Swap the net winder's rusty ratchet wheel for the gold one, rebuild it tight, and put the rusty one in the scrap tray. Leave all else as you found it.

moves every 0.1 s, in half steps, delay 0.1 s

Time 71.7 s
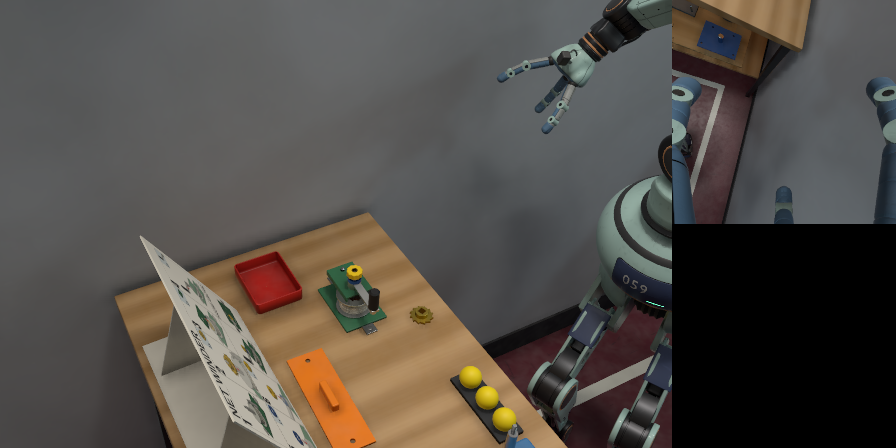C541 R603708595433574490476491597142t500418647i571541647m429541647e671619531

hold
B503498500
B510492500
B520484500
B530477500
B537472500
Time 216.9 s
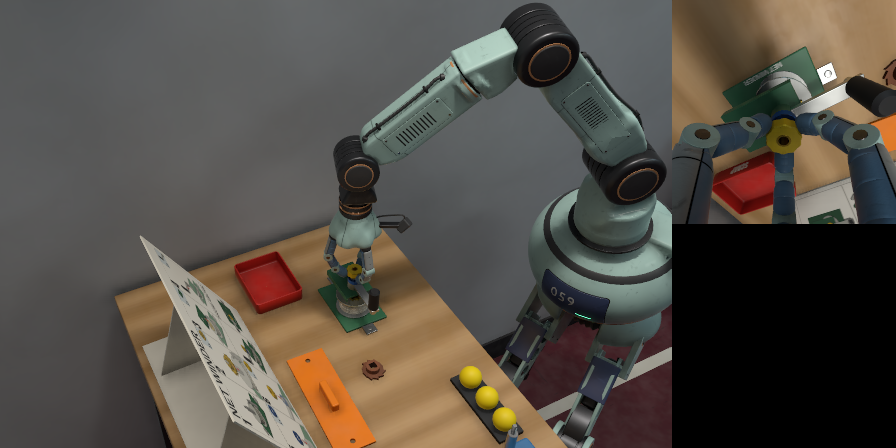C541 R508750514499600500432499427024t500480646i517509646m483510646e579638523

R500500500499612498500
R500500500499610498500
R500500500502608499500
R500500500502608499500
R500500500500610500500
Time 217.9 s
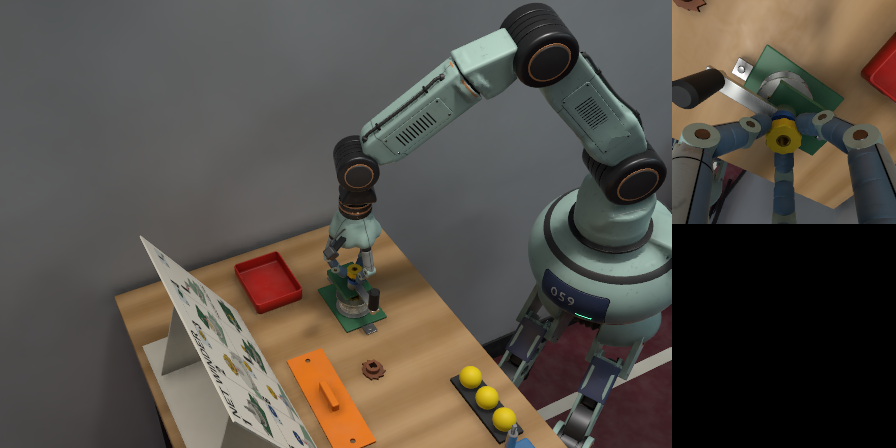C541 R508750515499600500469500595024t500480646i517509646m483510646e579638524

R500500500500610500500
R500500500502610499500
R500500500501610497500
R500500500500610500500
R500500500500610500500
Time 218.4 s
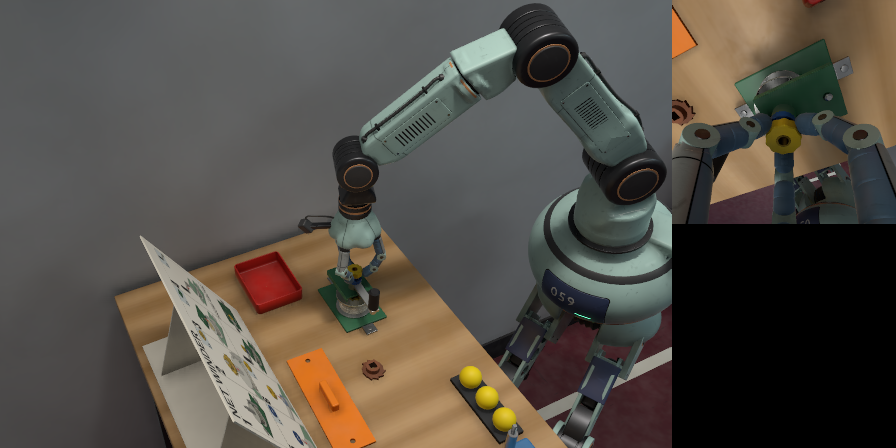C541 R508750515500600500566500576024t500480646i517509646m483510646e579638524

R499500498500604500500
R499500498500564500500
R500498500500522500500
hold
hold
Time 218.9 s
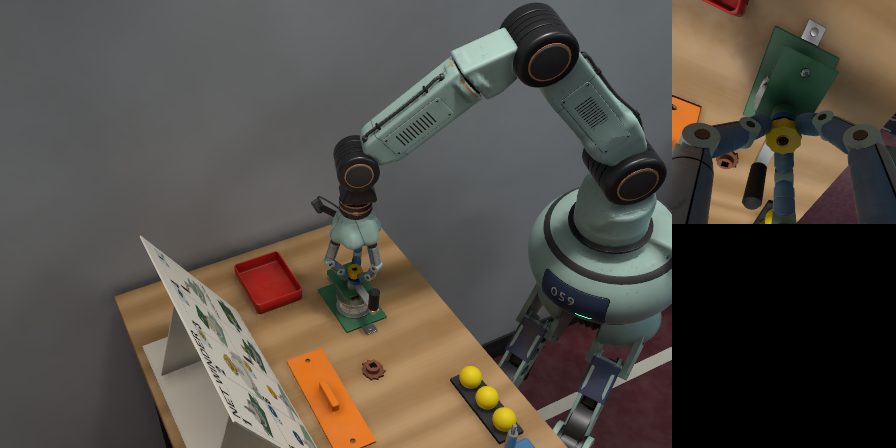C541 R508750515500600500594500535024t500480646i517510646m483510646e579638524

R500500500500498500500t500507497i490496496m509494496
R500500500500494500500t500502499i497498499m503498499
R500500500500490500500t500499500i501500500m499501500
R500500500500482500500
R499500498500444500500t500498500i502501500m498501500
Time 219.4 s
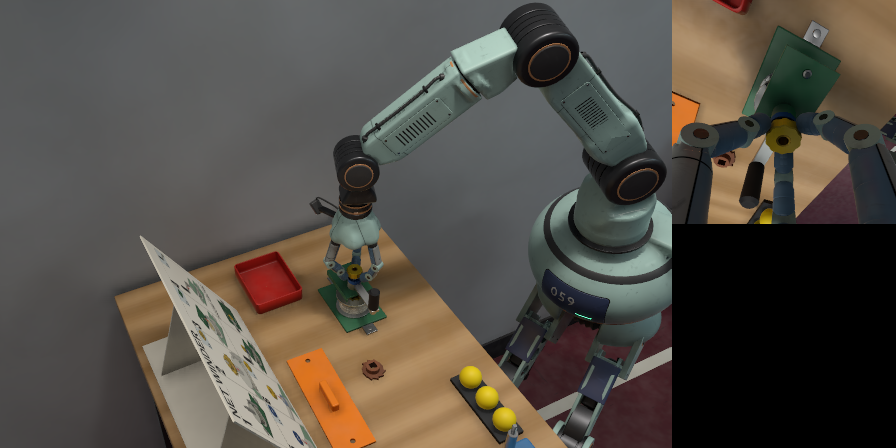C541 R508750515500600500591500542028t500478646i518511647m481511646e579638524

R500500500500404500500t500496500i504502500m497502500
R500500500500386500500t500495500i505503500m495503500
R500500500498382501500
R500500500498384501500m498501500
R500500500498382501500
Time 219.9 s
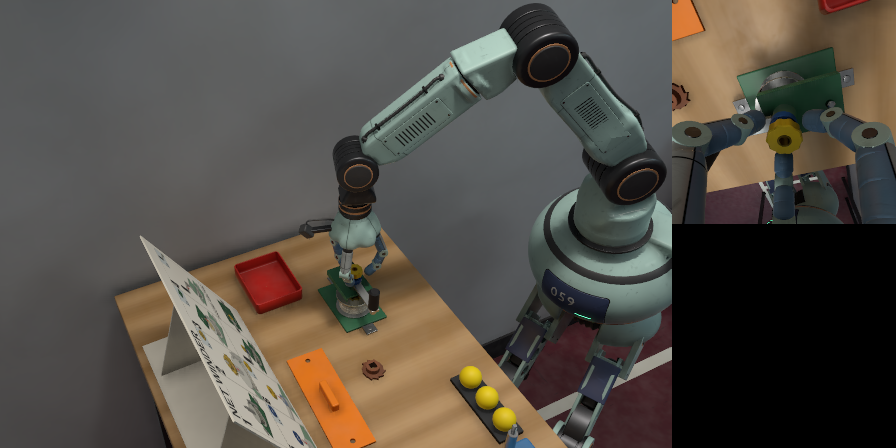C541 R508750515500600500513500599039t500473646i524514647m476514647e579638524

R500500500500382500500
R500500500500384500500
R500500500498384501500
R500500500498382501500
R500500500500382500500
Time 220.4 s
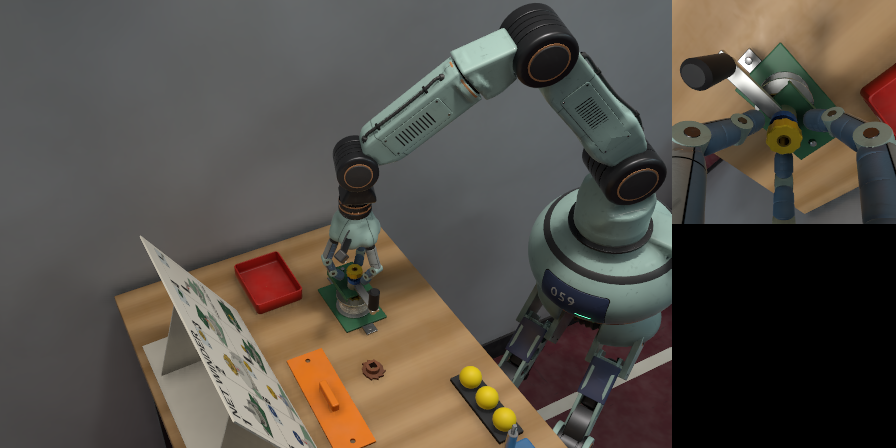C541 R508750515500600500417500556039t500473646i524514647m476513647e579638524

R500500500500384500500
R500500500498384501500
R500500500498382501500
R500500500500382500500
R500500500500382500500
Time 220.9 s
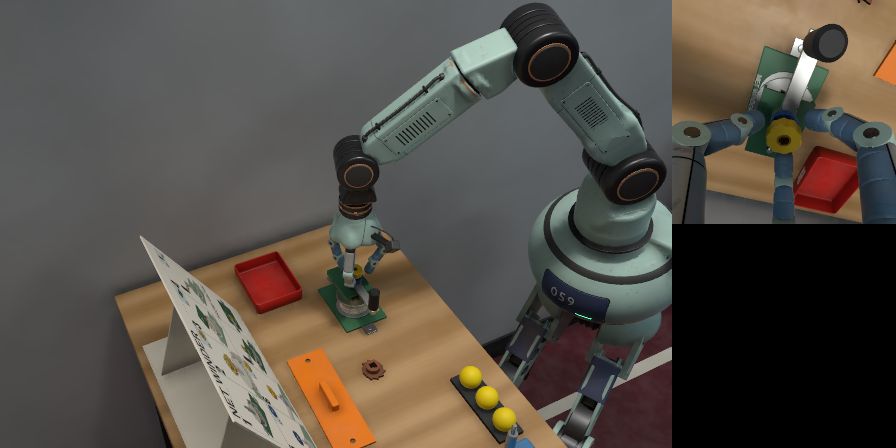C541 R508750515500600500412500452039t500473646i524514647m476513647e579638523

R500500500500384500500
R500500500498382501500
R500500500498384501500
R500500500501384502500
R500500500501384502500
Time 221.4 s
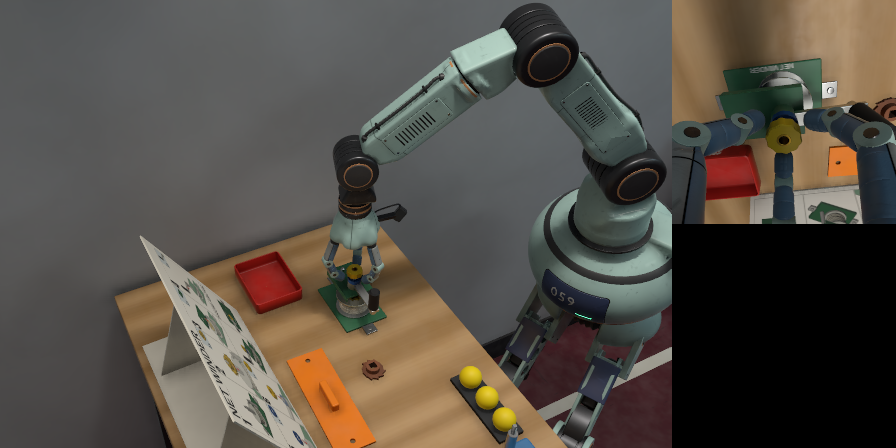C541 R508750515500600500504500400039t500473646i524514647m476513647e579638523

R500500500500384500500
R500500500500384500500
R500500500498382501500t500504500i495497500m504498500
R500500500498386501500
R500500500500394500500t500504500m504498500
